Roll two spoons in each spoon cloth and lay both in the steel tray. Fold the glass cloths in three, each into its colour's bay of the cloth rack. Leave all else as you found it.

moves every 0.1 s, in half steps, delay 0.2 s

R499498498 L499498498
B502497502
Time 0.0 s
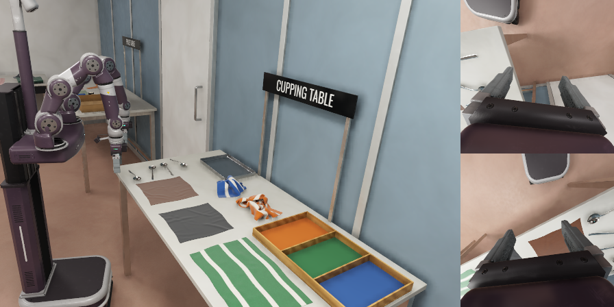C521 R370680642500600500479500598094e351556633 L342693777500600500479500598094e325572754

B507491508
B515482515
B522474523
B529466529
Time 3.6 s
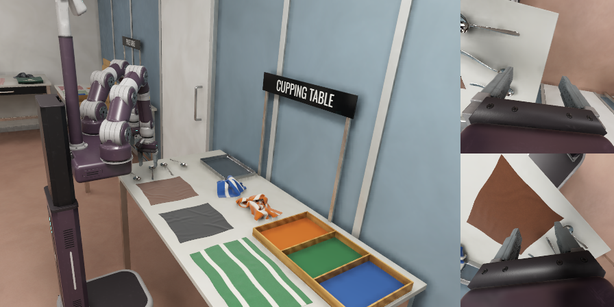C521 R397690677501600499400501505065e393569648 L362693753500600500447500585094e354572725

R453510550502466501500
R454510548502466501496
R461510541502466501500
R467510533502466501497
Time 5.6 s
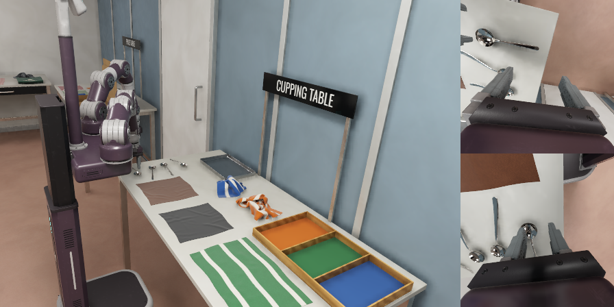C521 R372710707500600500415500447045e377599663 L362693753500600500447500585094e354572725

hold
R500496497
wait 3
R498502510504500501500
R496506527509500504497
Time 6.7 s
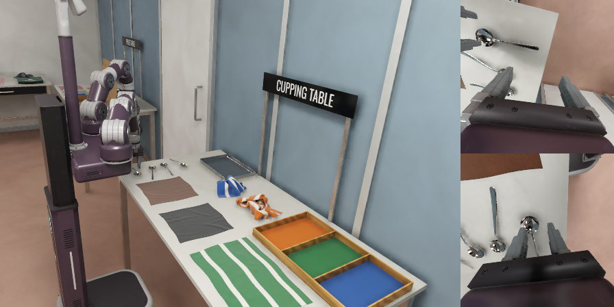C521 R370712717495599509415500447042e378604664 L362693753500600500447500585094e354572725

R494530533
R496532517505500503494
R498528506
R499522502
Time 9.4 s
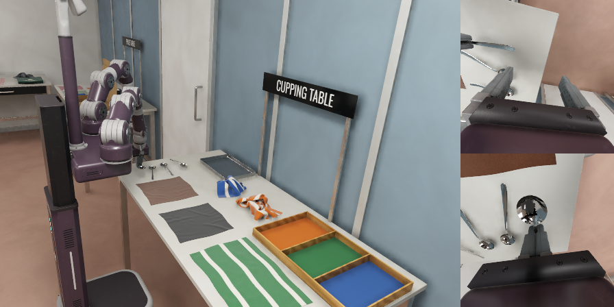C521 R380707709489598518416500446005e387592661 L362693753500600500447500585094e354572725

R559496419498498499500
R555496419
R553498417500498500500
R552498419500498500500
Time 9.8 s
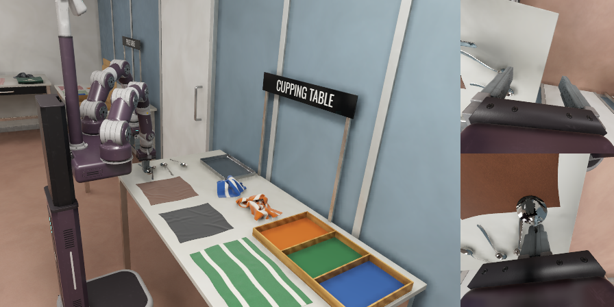C521 R393706693489598518416500445005e396587653 L362693753500600500447500585094e354572725

R553498420498498499500
R553498420498498499500
R553500420498498499500e539494454
R555500419498498499500
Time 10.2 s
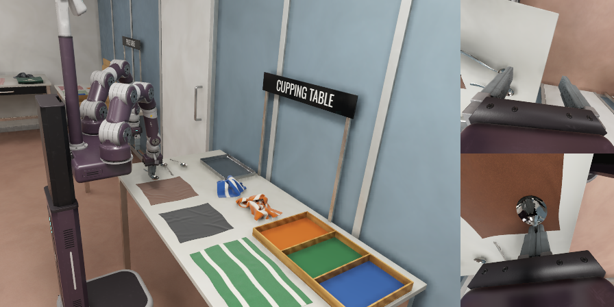C521 R405706676488598518417500444005e404585640 L362693753500600500447500585094e354572725

R555500419498498499500
R556500420498498499500
R556498420498498499500
R555496421498498499500
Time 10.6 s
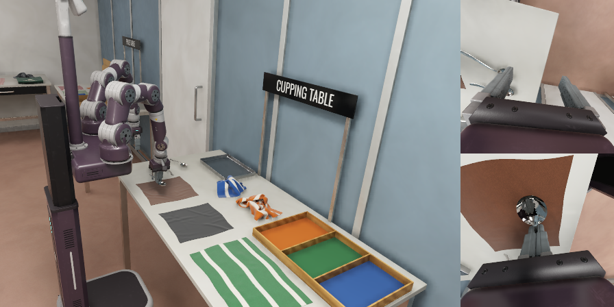C521 R417706659488598517418500442005e412584628 L362693753500600500447500585094e354572725

R555496421
R553498420498498499500
R553498420
R555498421500498497500e539498454
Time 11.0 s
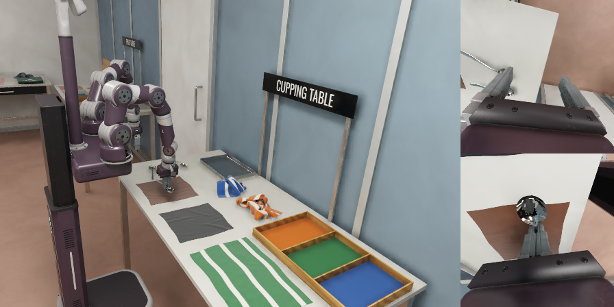C521 R430705642487598517419500441005e420583616 L362693753500600500447500585094e354572725

R555498421
R553498420498498499500
R555498419
R557498418497498498500
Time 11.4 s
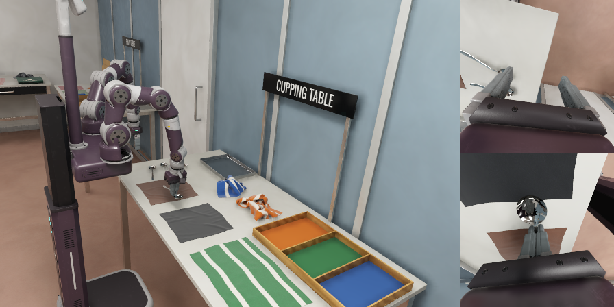C521 R442705625487598518420501440005e428583605 L362693753500600500447500585094e354572726

R557496418497496498500
R556498420
R558500421497498500500
R554510423497498500500
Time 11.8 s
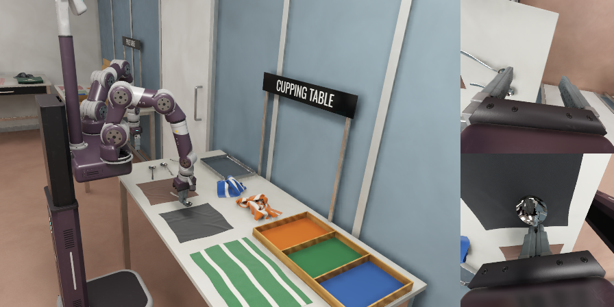C521 R455704608488598517421501439005e436584594 L362693753500600500447500585094e354572726

R552522426498498499500
R541534441
R528538456
R519534469
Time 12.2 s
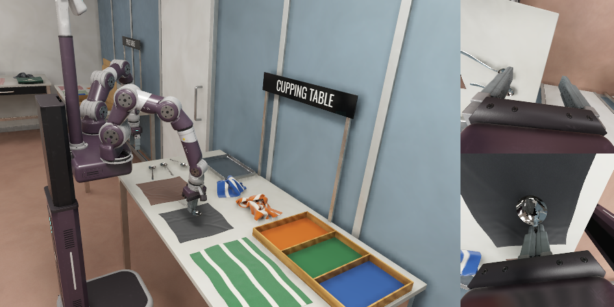C521 R466709593486598517422500438005e443591584 L362693753500600500447500585094e354572725

R510524478
R505512489
hold
hold
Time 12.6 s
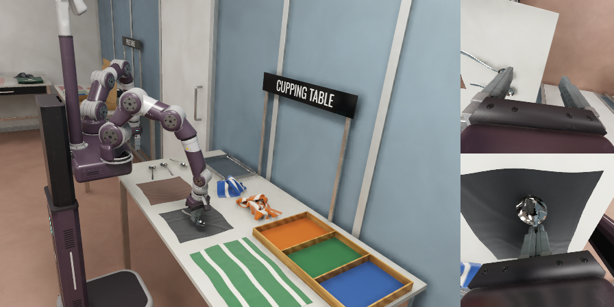C521 R469715589487598517422500438005e445597582 L362693753500600500447500585094e354572725

hold
R497508498
R497518498
R498522496
R497520498
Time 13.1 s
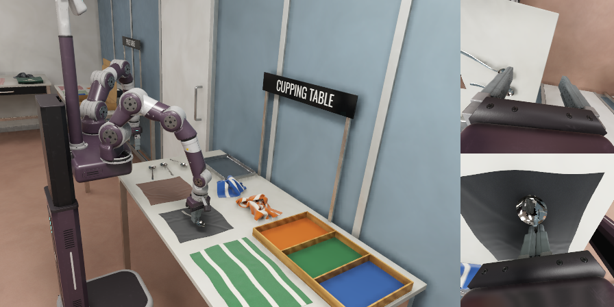C521 R469717589487598516422500438005e446598581 L362693753500600500447500585094e354572725

R497514498
R497510498
hold
R498500499500500500514
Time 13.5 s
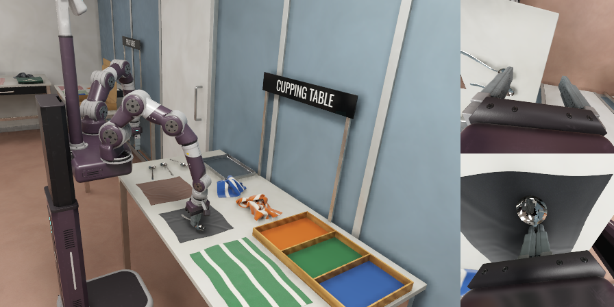C521 R468721588487598516422500438005e447602581 L362693753500600500447500585094e354572725

R498500499500500500509
hold
hold
R498498499500500500504
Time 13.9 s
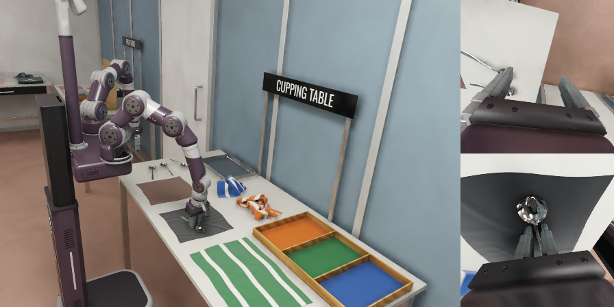C521 R468722588487598516422500438014e447602581 L362693753500600500447500585094e354572725

hold
hold
hold
hold
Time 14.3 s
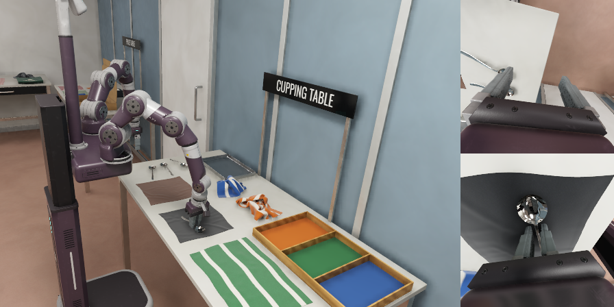C521 R468721588487598516422500438018e447602581 L362693753500600500447500585094e354572725

hold
R500478500500500500503
R499456502500500500510
R495438507
R490428518
R479438541499504502500
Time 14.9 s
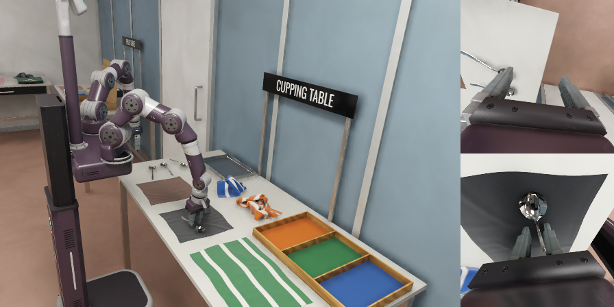C521 R468715589487598516422500438028e445594582 L362693753500600500447500585094e354572725

R468460563499508502500
R460482575500508500500
R457494579500508500503
R455498581502508501500
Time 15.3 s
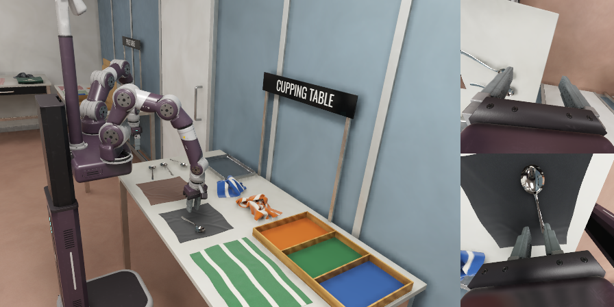C521 R463704599488598515419500441028e439585590 L362693753500600500447500585094e354572725

R457498579502508501500
R457500579500508500500
R459502579500506500500
R459500579502506501500
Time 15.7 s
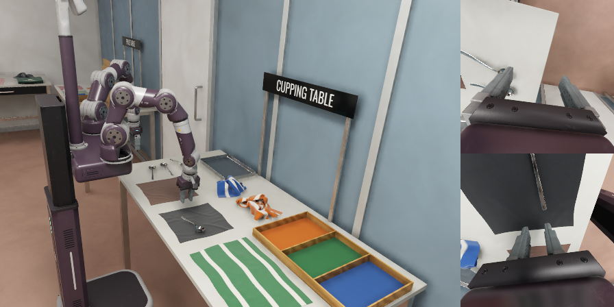C521 R454704617490598515416499446031e434583602 L362693753500600500447500585094e354572725

R459498579502508501504
R458496578503508500500
R458496578503508500500
R458498578500508500500
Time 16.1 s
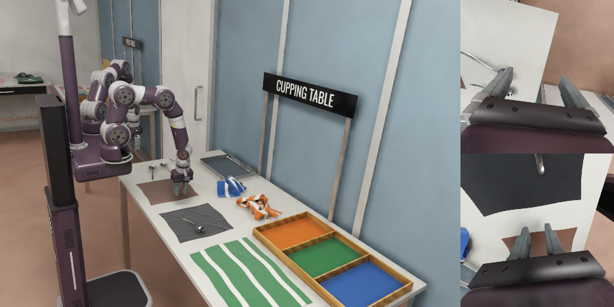C521 R445704635491598515413499450035e428582614 L362693753500600500447500585094e354572725

R455498578500508500500
R455498578502508501500e476500559 Le498500499
R455498578502508501503
R455500578502508501500
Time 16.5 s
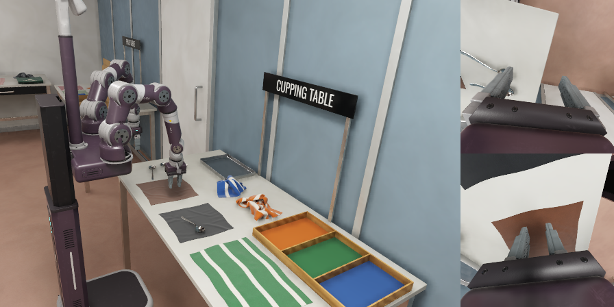C521 R435703652493599514410500456035e422582627 L362693753500600500447500585094e354572725

R453502577502508501497
R455500578502506501500
R457498579500506500500
R459500579500508500500
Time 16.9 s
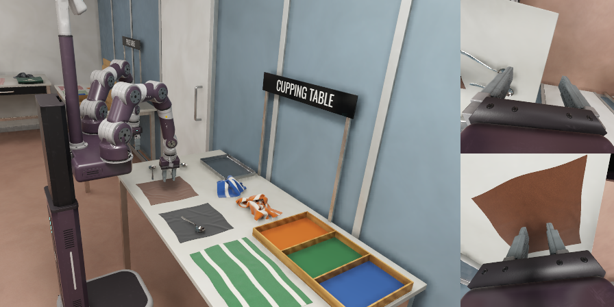C521 R425704669493599514408499461034e415582640 L362693753500600500447500585094e354572725

R462502578502508501500
R461500577502508501500
R459498576500508500500
R458498578501508498500
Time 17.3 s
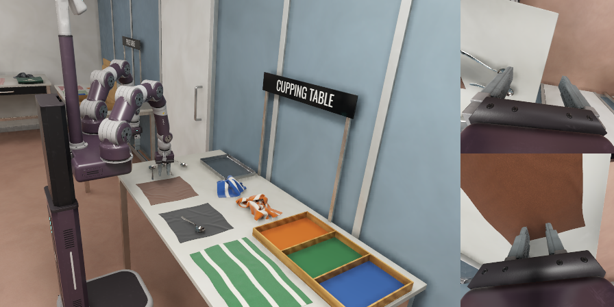C521 R416704687494599514406499467034e408585651 L362693753500600500447500585094e354572725

R458496581501508498504
R457496582500508500500
R457500579500508500497
R459508576502506501500
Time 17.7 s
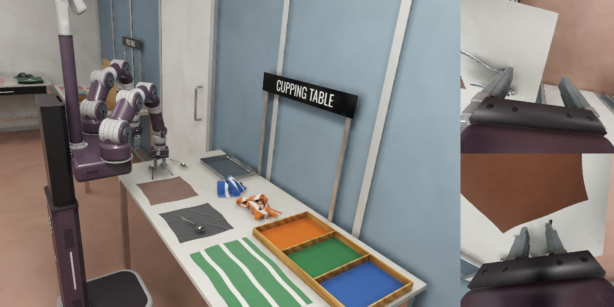C521 R406704707496599513404500474038e400590659 L362693753500600500447500585094e354572725

R460518572502504501500
R463526560
R471528545503502500500
R477524533
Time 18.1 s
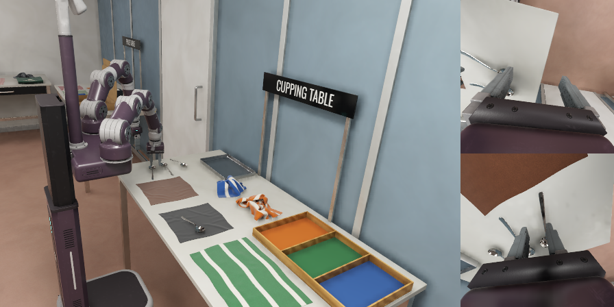C521 R397708722497599512403500477036e394603664 L362693753500600500447500585094e354572725

R485520521
R493510510
R497502500
hold
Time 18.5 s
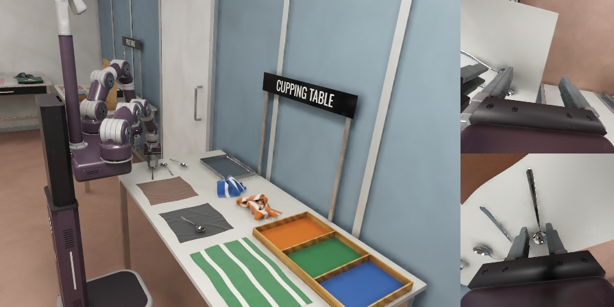C521 R394712728497599513403500478036e392612666 L362693753500600500447500585094e354572725

hold
R500508497500500500503
R501520496500498500496
R501532496
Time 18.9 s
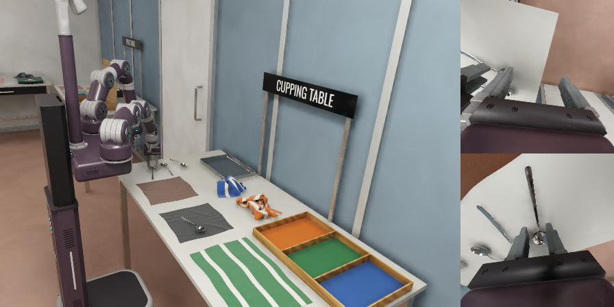C521 R394713728497599513403500478038e392613666 L362693753500600500447500585094e354572725

R501538496
R499534494
R499524494
hold
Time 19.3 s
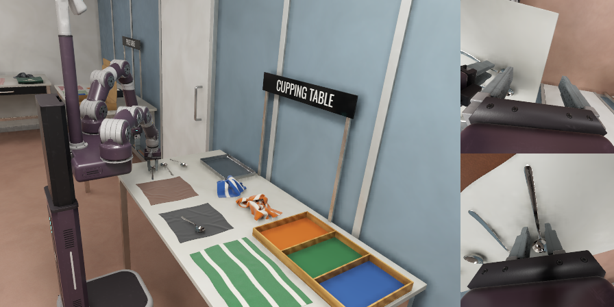C521 R394721728497599513403500477032e392620666 L362693753500600500447500585094e354572725

R500500497502500501503
hold
R500498497501500498479
hold
